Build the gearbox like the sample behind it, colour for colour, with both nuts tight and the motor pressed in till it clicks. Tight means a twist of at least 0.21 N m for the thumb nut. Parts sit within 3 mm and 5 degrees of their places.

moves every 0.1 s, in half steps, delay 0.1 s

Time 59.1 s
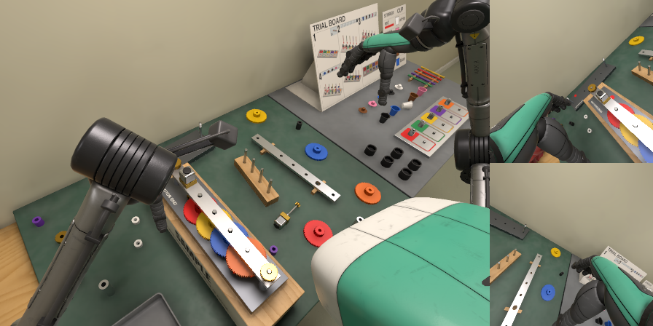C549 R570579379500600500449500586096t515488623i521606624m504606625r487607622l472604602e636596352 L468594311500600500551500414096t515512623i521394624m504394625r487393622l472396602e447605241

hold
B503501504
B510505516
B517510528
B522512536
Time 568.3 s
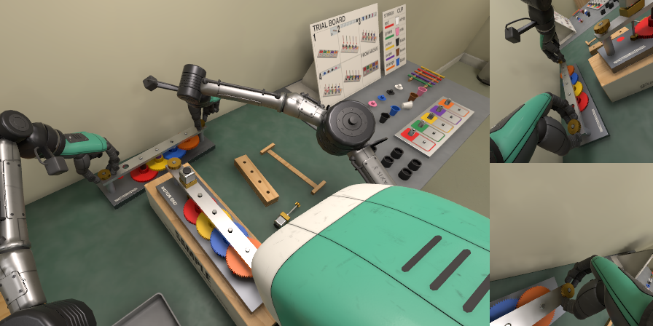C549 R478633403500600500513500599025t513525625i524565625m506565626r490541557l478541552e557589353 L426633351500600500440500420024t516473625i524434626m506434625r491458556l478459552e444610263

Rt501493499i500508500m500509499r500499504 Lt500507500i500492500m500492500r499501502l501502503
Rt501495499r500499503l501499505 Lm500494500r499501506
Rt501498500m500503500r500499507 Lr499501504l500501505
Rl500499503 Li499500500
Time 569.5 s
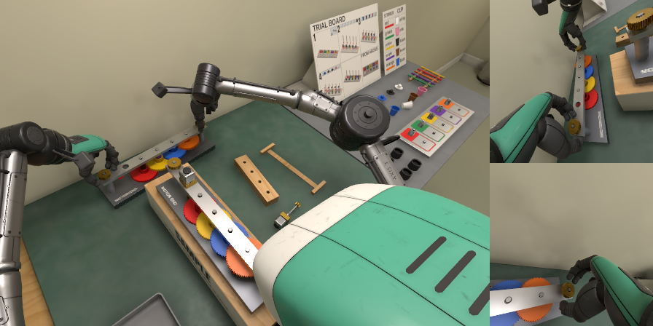C549 R477633403501600500468500595039t515520625i523573625m506573625r490540566l479539559e570590360 L426633351500600500484499401039t515480625i523427625m506426625r490460565l479461559e438609250

R503498500499410502500 L501498498500400500500e498476477
R501492498500408503500 L503496500502398501500
R500506500500410500500 L503506500500398500500
R497500503499412502500 L499498502500402500500e519470542
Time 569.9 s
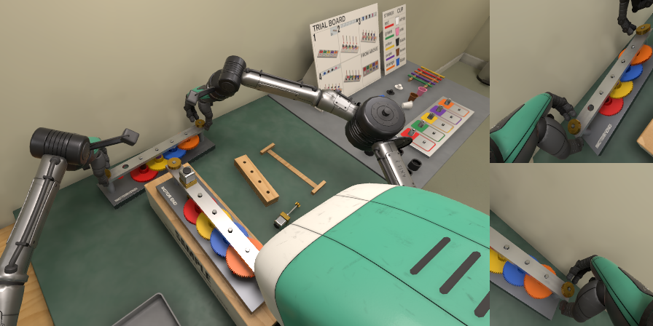C549 R478633402501600500421500561039t515520625i523573625m506573625r490540566l479539559e578595364 L427633351500600500548500412039t515480625i523427625m506426625r490460566l479461559e438606247

R500500500499420502500 L499498502500410500500
R501498498499428502500 L500496500499418502500
R503498500499442502500 L501498498497434500500
R500502500500456500500 L500498500498452499500
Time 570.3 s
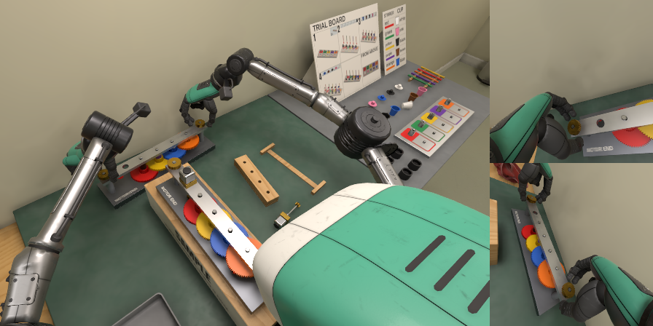C549 R477632403500600500400500505039t515520625i523573625m506573625r490540566l479539559e573602365 L426633351500600501592500462039t515480625i523427625m506426625r490460566l479461559e442601257

R498500499500476500500 L500498500500472500500
R500498497
hold
hold
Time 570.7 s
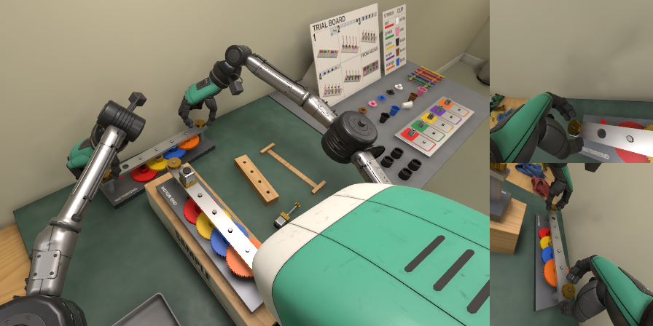C549 R477633402499600500401499485039t515520625i523573625m506573625r490540566l479539559e568604363 L426633351500600501599500484039t515480625i523427625m506426625r490460566l479461559e445600263

Rt500504500i500498501m500497500 Lt500497500i500503500m500503500
R500500500t500506500i500496501m500495500 Lt500495500i500505500m500505500
Ri500496500m500495500 Lt499495500i500505500
Rt500505500i500494500m500495500 Lt499495500i500505500m500505500
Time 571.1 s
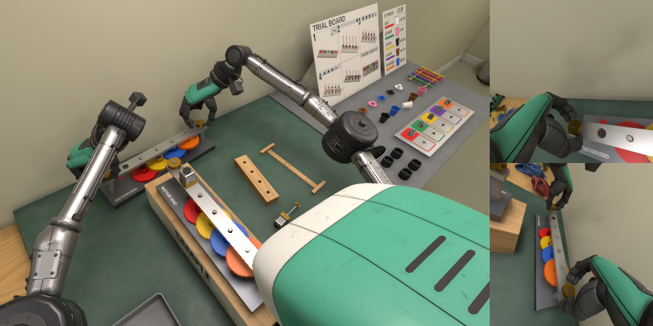C549 R477633402500600500401500485030t515525625i523570626m506569625r490540566l479539559e568604363 L426633351500600500599500484030t515476625i523431626m506430625r490460566l479461559e445600263

Rt500505500i500493500m500495500 Lt500495500i500505500m500505500
Rt500505500m500495500 Lt500495500i500505500m500505500
Rt500500499i500493500m500494500 Lt500500499i500505500m500505500
Rt500504499i500497499m500498499 Lt500501500i500501500m500505500
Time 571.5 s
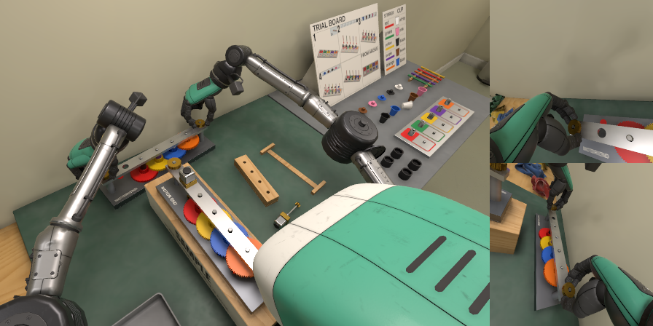C549 R478633402500600500401500485023t515527625i523565626m506565626r490540566l479539559e568604363 L426633351500600500599500484023t515473625i523435626m506435625r490460566l479461559e445600263

Rt501511497i500495498m500496498r500501499l500500499 Lt500496499i500503499m500501499
Rt502518495i499493497m500494496r500500497l500500497 L503500500t501487497i500505498m500502498r500500499l500500499
Rt502520494i499492497m500493496l501500497 Lt502481495i499508497m500504497r500500497l500500497
Rt501518495m499492497r500500497 Lt501486496i499507498m500505498
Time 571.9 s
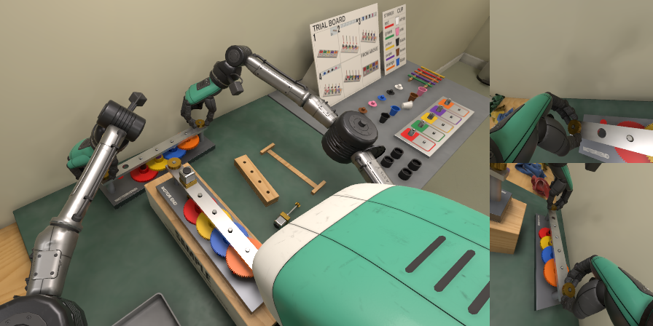C549 R478633402500600500401500485021t516528624i524563625m506564625r490540564l478540558e568604363 L426633351500600500599500484021t515472624i524436625m506436625r490460565l479461559e445600263

R501498498500502500500i498491497r500500497l501501498 L500498500500504500500t502488497r500500497
R500498500500516500500l500500498e519490505 L500498500500518500500t502488497r500500497l501499498e493496484
R500498500500534500500m500492497r500500497l500500498 L501498498500538500500t502487497l501499498
R502498501500552500500r500500497l500500498 L501498498500558500500i499507498r500500497l501499498
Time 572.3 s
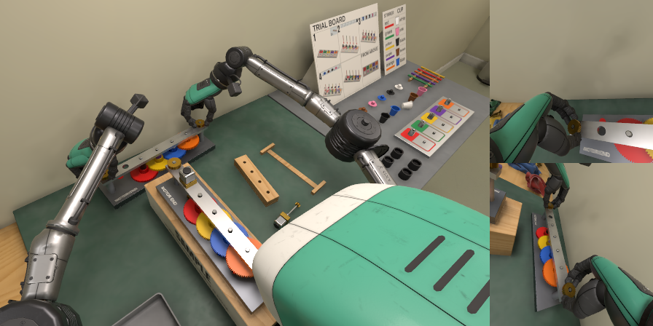C549 R477633402500600500400500498020t515529624i523563625m506564625r490540560l479540555e572602364 L426633351500600500595500470020t516471624i524436625m506436625r490460561l479460555e443600259

R502498501500564500500 L500500500500572500500i499508498m500506498r500499497l500500498
R502498501500576500500r500501498l500501498 L500500500500584500500t500486496l500500498e475516445
R502498501500584500500 L500500500500594500500t500484495i498509497m500507497r500499497l500500498
R502498501500590500500e496456486 L501498498501600498500t500483495i498509497l500499498
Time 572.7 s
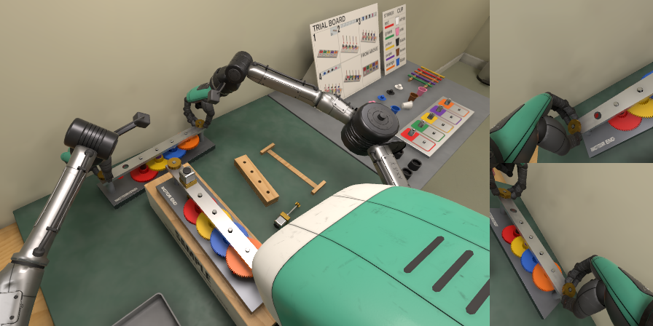C549 R477633402500600500414500550020t515529624i523563625m506565625r491541558l479541552e578597365 L426633351499600499560500420020t516471624i524436625m506437625r490459558l479460553e438604249

R502498501500594500500r499501499l500501499 L501498498500602497500r500499498
R502498501500592500500e455462473 L501498498501602498500l500499499
R502498501500588500500 L500498500501598498500
R502498501501582498500r500501499l500500499 L502498501501590498500
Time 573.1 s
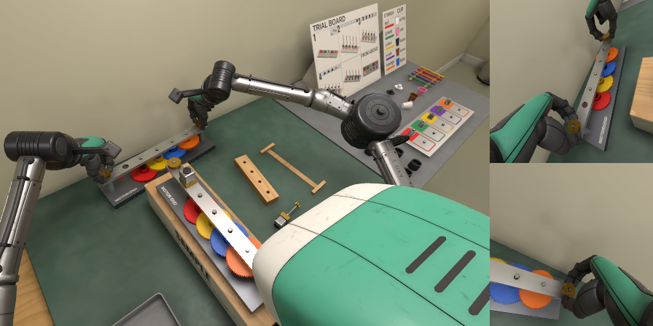C549 R477633402500600500457500591020t515529624i523563625m506564625r490541557l478542552e573590361 L426633351500600500498500400019t516470624i524436625m506436625r490458556l478458551e437608248

R502500501501572498500 L503500500500580500500
R504500501500558500500e443498471 L503500500500564500500
R504498501500542500500 L503500500500548500500
R503498500501524498500 L503500500500528500500
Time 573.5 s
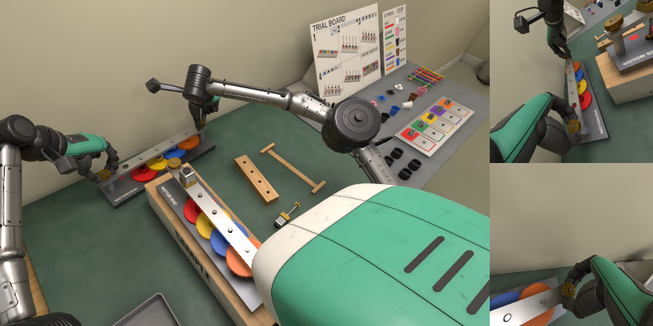C549 R477633403500600500506500600020t515528624i523563625m506564625r490542556l478542551e560588355 L426633351500600500446500416019t516470624i524436625m506436624r490458556l478458551e442610259

hold
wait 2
Rt500509498i500496499m500496499 Lt500492498i499505499m500504499
Rt500499500i500499500m500499500 Lt501500500i500500501m500501500
Ri500501500m500501500 Lt500501500i500499500m500499500
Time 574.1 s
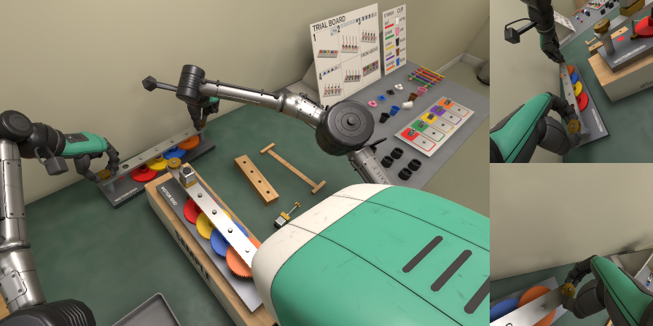C549 R477633403500600501513499599020t515528624i524563625m506564625r490542556l478542551e556589353 L426633351500600500439500420020t516471624i524436625m506436624r490458556l478458551e444609263

Rt500499500i499502500m500502500 Lt500501500i500498500m500498500
Rt500499500i500503500m500503500 Lt500501500i500498500m500497500
Rt499498500i500503500m500504500 Lt500502500i500497500m500497500
Rt499493499i500508500m500507500r500500503l500499503 Lt500507500i500493500m500492500r500500503l500501501
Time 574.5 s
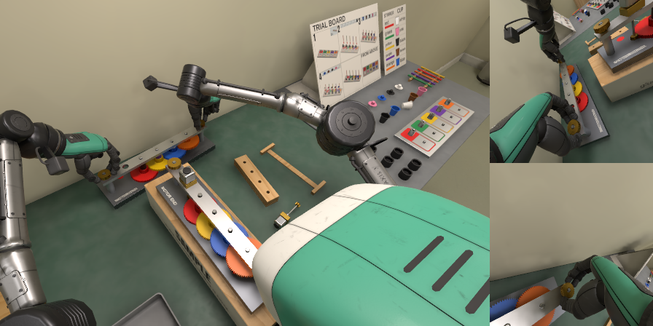C549 R478633403500600501513499599026t516525625i523566625m506567625r490542556l478542551e557589353 L426633351500600500439500420025t515474624i524434626m506434625r490458556l478458551e444609263

Rr500499504 Lt500508500r500501504l501502505
Rt499496500r500497505l501498506 Lt500505500r500503505l500501504
Rm500502500r500499505 Lr500501506l500501503
Rt500501500r500499504l500500503 Ll500500502
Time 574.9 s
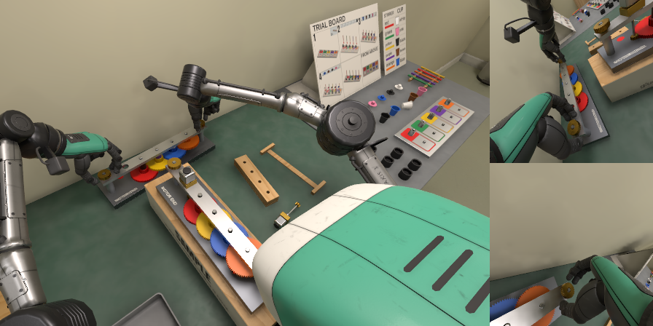C549 R478633403500600500513499599039t515519624i523573625m506573625r490540561l478540555e557589353 L426633351500600500439500420039t515480624i524427626m506426625r490460561l478460555e444609263

Rt500501500r500501503l500500502 Lr500499503
R500500500499490502500r500500502l500500502 L500498500500490500500r500500502l500500502
R500500500500474500500r500500502 L500498500500472500500r500500502
R501498498500458500500 L501498498500452500500l500500502e474502447
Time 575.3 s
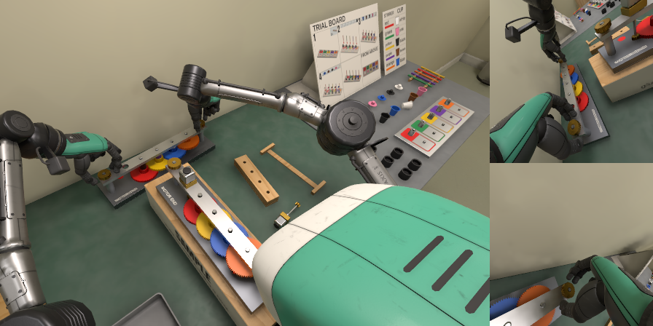C549 R477633403500600500507500600039t515520624i523573625m506574625r490540565l478539559e559589354 L426633351500600500444500417039t515480624i524427626m506426625r490460565l478460557e442610260

R501496498500442500500 L501498498500436500500
R501496498499428502500 L501498498500422500500
R503500500499420502500e562512531 L500500500500410500500l501501501
R502502501499414502500 L500498500500402500500
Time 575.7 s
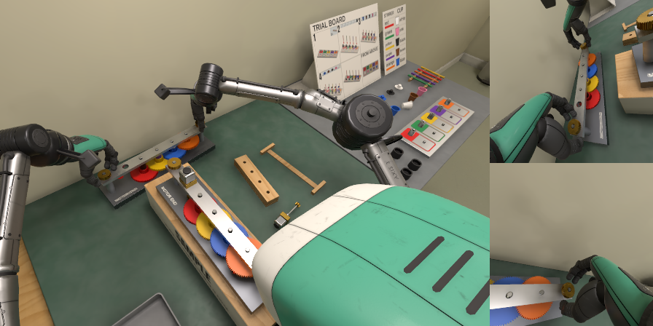C549 R477633402500600500461500592039t515520624i523573625m506574625r490540566l478539559e572590360 L426633351500600499493499400039t515480624i524427626m506426625r490459566l478460559e437609248

R500500500499408502500 L501498498500398500500
R502498501500408500500 L503500500502398501500e509468510
R502498501499410502500 L502500501502400501500
R502498501500416503500 L500496500500406500500
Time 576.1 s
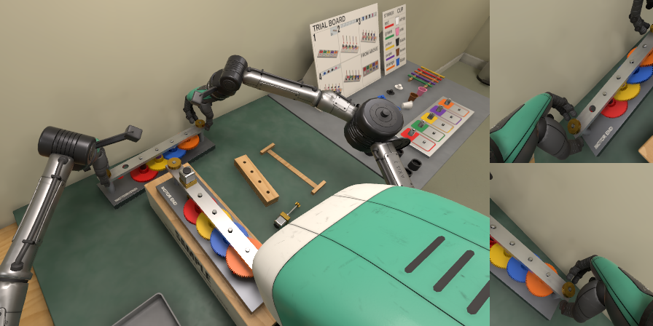C549 R478633403501600500416501555039t515520624i523573625m506574625r490540566l478539559e578595364 L426633351500600500556500417039t515480624i524427626m506426625r490459566l479461560e438604248

R502504501499422502500 L500500500498414499500e526478556
R500502500499434502500e458520494 L500500500499426502500
R498502499499448502500 L500500500499442502500
R500496497500466500500 L501492498500462500500
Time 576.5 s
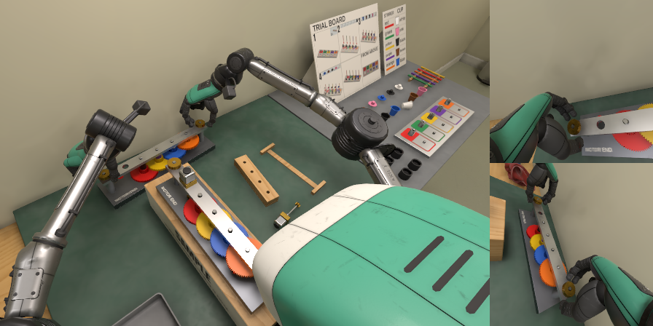C549 R478633403500600500400500500039t515520624i523573625m506574625r490540566l478539559e572603365 L426634351500600500594500467039t515480624i524427626m506426625r490459566l479461560e443600258

L503502497498482499500
hold
hold
hold
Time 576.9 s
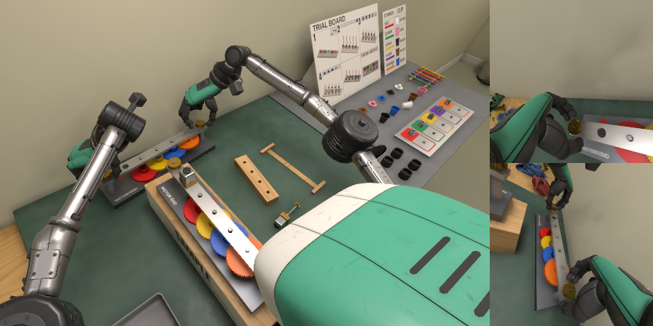C549 R477633402500600500401500485039t515520624i523573625m506574625r490540566l478539559e567603363 L426633351500600501599500484039t515480624i524427626m506426625r490459566l479461560e446598262

R501496498502500501500t500505500i500496500m500495500 Lt500495500i500506500m500504501
hold
Rt500505500i500495500m500495500 Lt500495500i500506500m500505500
R500500500t500504500i500495500m500495500 Lt500496500i500506500m500506500
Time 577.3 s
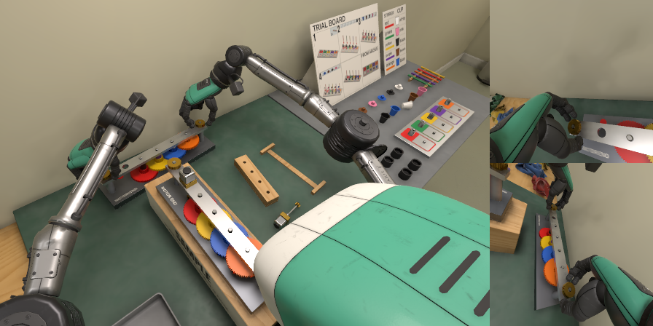C549 R478633403500600500401500485031t515524624i523570625m506569625r490540566l478539559e568603363 L426633351500600500599500484031t515476624i524432626m506429626r490459566l479461560e446598262

Rt500504500m500495500 Lt500496500i500506500m500506500
Rt500504500i500495500m500495500 Lt499496500i500506500m500505500
Rt500504500i500495500m500499500 Lt499500500i499501500m500506500
Rt500499500i500495500 Lm500506500
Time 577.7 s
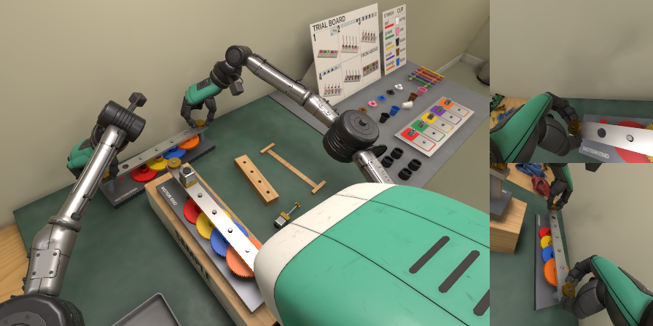C549 R477633403500600500401500485023t515527625i523565626m506565626r490540566l478539559e568603363 L426633351500600500599500484023t515474625i525436626m506436626r490459566l479461560e446598262

R501498498500508500500t500506498i500498499m500496498 L503498500500510500500t500495499i499506499m500502499
R500498500500524500500t501513496i499496498m500493497r500500497l501500498 L503498500500528500500t501488497i499509497m500503497r500500498l500499498
R502498501500544500500t501511497i499498498m500495498 L503500500500548500500t502482495i499512496m500506496r500500497l500500497
R503498500500560500500t502512497i499497499m500495498r500500497l501500497 L503498500500566500500t501484496i498511497l501500497
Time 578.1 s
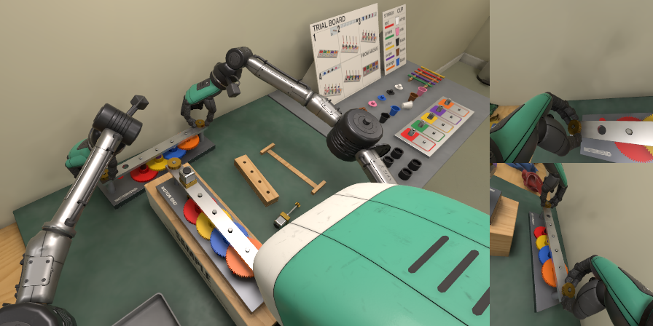C549 R477633403500600500400500503021t515528624i524564625m507564625r490540564l479539558e573602365 L426633351500600500594500465020t515472624i524437626m506437625r490459565l479461558e443599258

R501496498500570500500i499495499m499494498r500500497e539468504 L501498498500580500500i498511497r500500497l501500497
R500496500500580500500t502513497i499494499m499493498l500500498 L501498498500590500500t501485496m500507498r500500497e475522448
R500496500500588500500t502515496i499493498m499492497r500500497l500500498 L501498498501596498500t501483495i498512496m500508497l500500498
R500496500500592500500t502516495r500500497l500500498 L501498498501602498500r500500497l500500498
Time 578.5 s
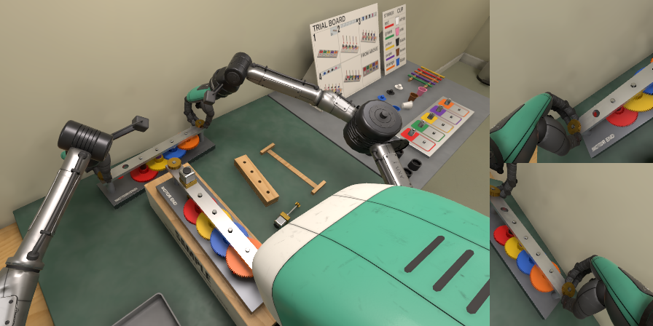C549 R478633403501600500418500558020t515529624i523564625m506564625r490540561l479540555e578594364 L426633351500600499552500415020t515471624i525437626m506437625r490460561l479461555e438604248

R500498500500592500500i499492497l500501498 L501498498501602498500l500500498
R500498500500590500500i499493498r500501497l500501498e449470471 L501498498501600498500r500500497l500499498
R500496500500586500500l500501498 L503498500501594498500e510512537
R500496500500578500500 L503498500500586500500
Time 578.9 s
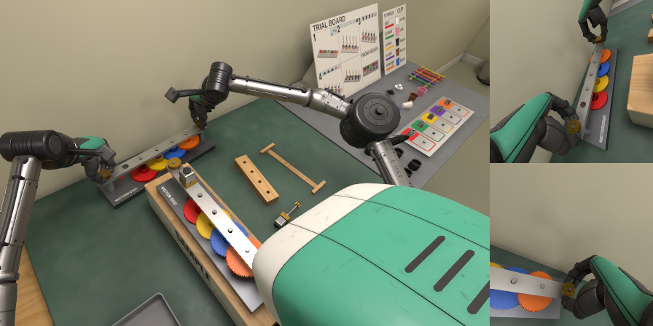C549 R477633403500600500472500596020t515529624i524563625m505563624r490541557l479541552e568588358 L426633351500600500481500402019t515471624i525438626m506437625r491460558l479460552e438609251

R500498500500566500500 L503498500500572500500t502483495r499499498l500499499
R501498498501552498500t502517495r499501499l500501499 L503500500500558500500
R501498498501534498500 L503500500500538500500
R501498498500516500500 L503498500500516500500r500498499l500499499
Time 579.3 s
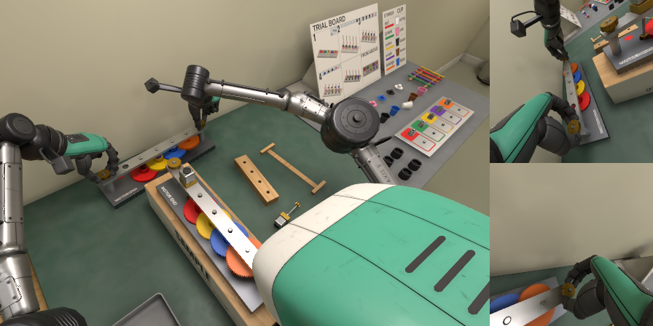C549 R477633403500600501508499600020t514529624i524563625m505563625r490541557l478541551e559588354 L426633351500600500443500418019t515472624i525438626m506437625r490459557l478459552e442609261

Rt503517495r500502499
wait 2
Rt502509498i499497499m500497499r499500500 Lt501491498i499505499m500504499
Rt500499500i500499500m500499500r500499500 Lt500499500i500500501m500501500
Ri500501500m500501500 Lt500501500i500499500m500499500
Rt500498500i500502500m500502500 Lt500501500i500498500m500498500
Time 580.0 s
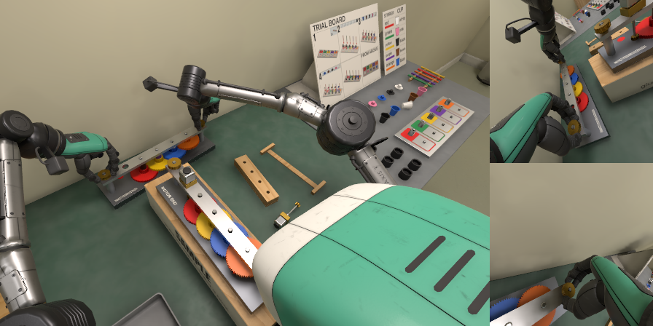C549 R477633403500600501512499599021t514528624i524564625m505564625r490543556l478542551e557589353 L426633351501600500440501420021t515473624i525437626m506437625r490457556l478458551e444609263

Rt500499500i500502500m500502500 L501500498t500501499i500498499m500497499
Rt500498500i500503500m500503500 Lt500502500i500497500m500497500
Rt501494500i500507500m500507500r500499502l500499503 Lt501508500i500490500m500492500r500502504l500502503
Ri500507500r500499506 Li499491499m500492500r500501504
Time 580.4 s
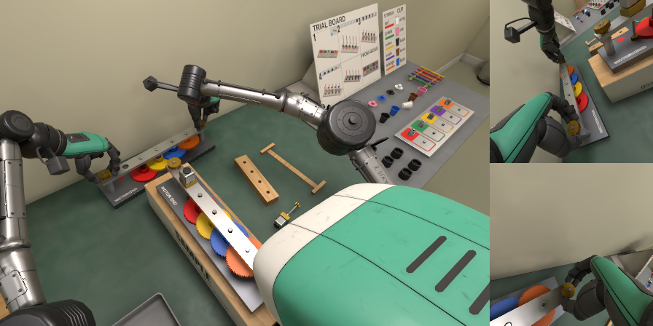C549 R477633403500600501512499599025t514526624i524566625m505566625r490542556l478542551e557589353 L426633351500600500440500420026t514475624i525435626m506434625r490457556l478458551e444609263

Rm501505500r500499505l501498506 Lt500504500m500494500r500503504l501502506
Lt500499500r500501505l500500504
Ri500501500m501501500r500498503l500500503 Lt500498500i500499500l501500503
Rr500498503l500500502 Lr500500504l500500502
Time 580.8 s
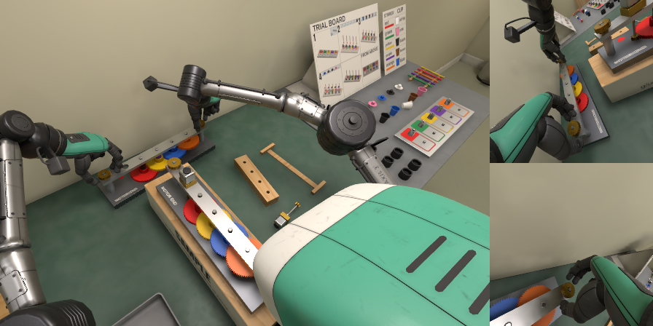C549 R477633403500600500512500599038t515520624i524573625m506573625r490541561l479539557e557589353 L426633351500600500440500420039t515481625i524426625m506427625r490460562l478460557e444609263

R500498500500492500500r500499503l500500502 L500498500500490500500
R500498500500476500500 L500498500500472500500r500500502l500500502
R500498500500456500500r500501501e543490520 L498498499500454500500
R503498500500442500500r500501501 L500498497500436500500l501501501
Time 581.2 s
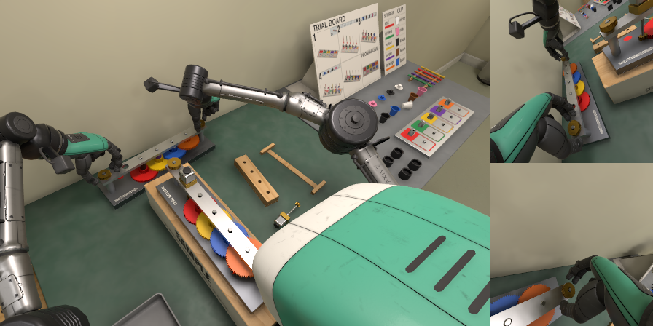C549 R477633403500600500504500600038t515520624i524573625m507573625r490539564l478540559e559588354 L426633351500600500448500415038t515480625i524426625m506427625r490460565l478460558e442609260

R503498500500430500500r500501501 L501498498502420501500e476492435
R501502498497418500500 L501502498500410500500
R500500500497412500500r500500501l500499501e557524529 L500500500500404500500
R502498501499408502500 L502498501500398500500
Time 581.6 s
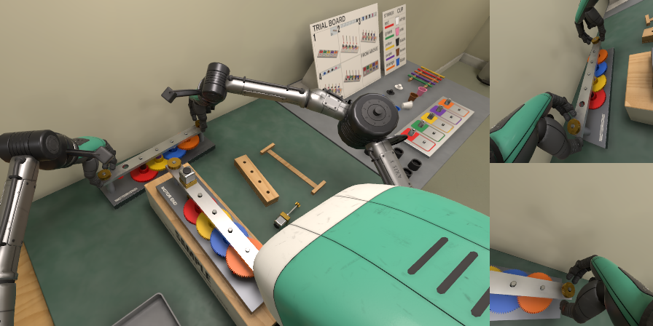C549 R477633402501600500447501585038t515520624i524573625m507573625r490540566l478540559e575591362 L426633351500600499512499401038t515480625i524426625m506427625r490460566l479461559e437607247

R503498500500408503500 L503498500500398500500
R502502501500410503500 L503500500500400500500
R500502503499416502500 L499498502500406500500e522472549
R499502502499424502500e469528500 L499498502500414500500
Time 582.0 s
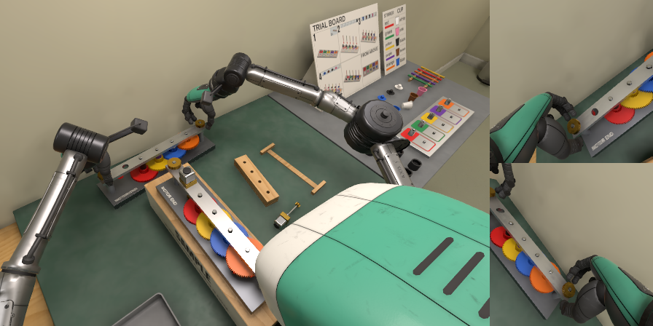C549 R477632402500600500405500532038t515520624i524573625m507573625r490540566l478539560e577600365 L427633351501600500576500435038t515480625i524426625m506427625r490460566l479461559e440601252

R500502500500434500500 L498498499499426502500
R501496498500448500500 L501492498499442502500
R503500497500466500500 L501500498497462500500
L500500500498482499500
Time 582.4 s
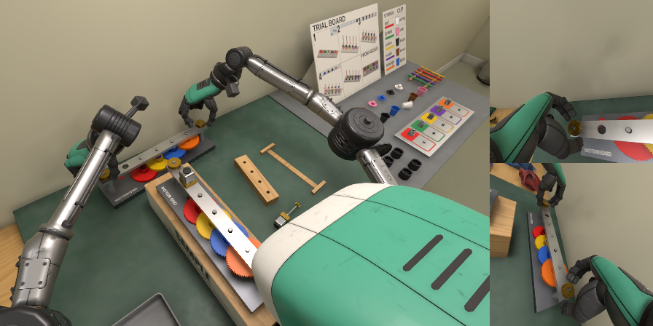C549 R477633402500600500401500488038t515520624i524573625m507573625r490540566l478539560e568603363 L426633351500600501598500480038t515480625i524426625m506427625r490460566l479461559e445598262

hold
R498498499500500500500
hold
R501500498
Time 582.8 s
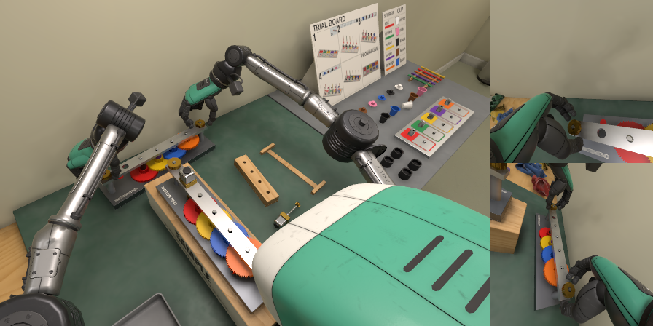C549 R477633403500600500401500485038t515520624i524573625m507573625r490540566l478539560e567603363 L426633351500600500599500484038t515480625i524426625m506427625r490460566l479461559e446598262

hold
hold
R500498500t500504500i500496500m500496500 Lt500495500i500504500m500505500
hold
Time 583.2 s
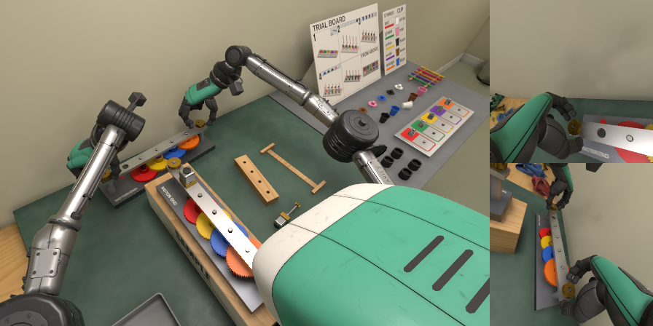C549 R478633402500600500401500485038t515520624i524573625m507573625r490540566l478539560e568603363 L426633351500600500599500484038t515480625i524426625m506427625r490460566l479461559e446598262

Rt500504500i500496500m500496500 Lt500495500i500504500
Rt500504500i500496500m500495500 Lt500495500i500504500m500505500
Ri500496500 Lt500496500i500504500m500505500
Rt500503500i500496500m500496500 Lt500498500i500504500
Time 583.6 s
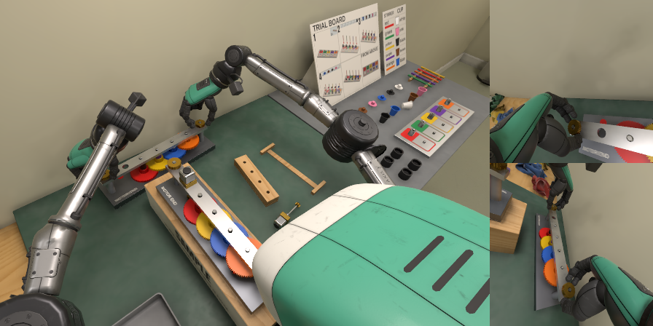C549 R477633403500600500401500485029t515525624i524569625m507568625r490540566l478539560e568603363 L426633351500600500599500484028t515474625i524431625m506432625r490460566l479461559e446598262

Rt500503500i500496500m500495500 Lt500501500i500504500m500505500
Rt500504500i500496500m499500500 Li500504500m499500500
R500500500500510500500t500499500i500495500m500501500 L500500500500510500500i500504500m500499500
R501500498500526500500t500501500i499500500m500498500 L501500498500528500500i500505500
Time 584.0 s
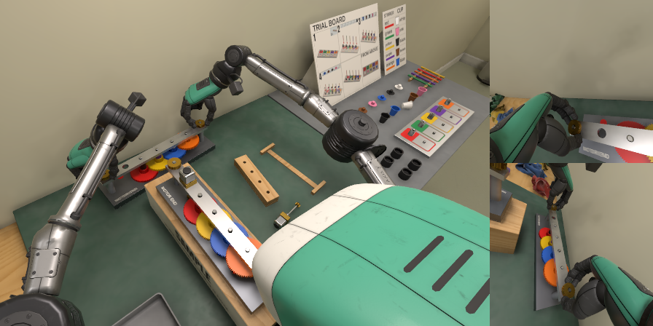C549 R477633403500600500401500486023t515527624i524564625m506565625r490540566l478539560e567603363 L426633351500600500599500483024t515475625i524436625m506436626r490460566l479461559e446598262

R503498500500542500500t501513497i499495498m500493498r500500498l501501498 L501498498500548500500t501486497i499505499m500507498r500500499
R502498501500558500500t502521494i498492497m499489496r500500497e546478507 L503498500500566500500t502476493i498510497m500512496r500500497l500500498
R502498501500570500500t503522492i498489496m499489495l501501497 L503498500500580500500t502472490i497513495m499514494
R502498501500580500500t503525491i498488496m499488495r500500497l501500497 L501498498500590500500t502471489i497514494m499514494r500500497l501500497e475520445
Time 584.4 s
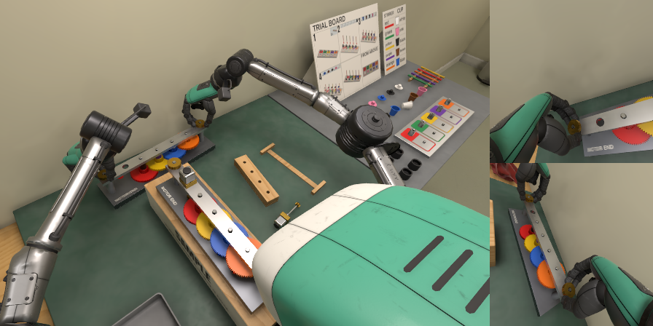C549 R477633402500600500402500522020t515529624i524563625m506564625r490540564l479540558e575600365 L426633351500600499584500446019t516471624i524437626m506437625r490460564l479461558e442600255

R500498500500588500500t503527490i498486495m500487494r500500497e506456487 L501498498501596498500t502469487i497516493m499516493r500500497l501499497
R500496500500592500500t502529488i498485494m500486493r500500497l500500498 L500498497501602498500m500515493
R500496500500592500500t502531487i497484494m500485493r500500497l500500498 L498496499501602498500r500500497l500500498
R500496500502592501500l500500498e448468469 L500498500501600498500r500500497l500500498
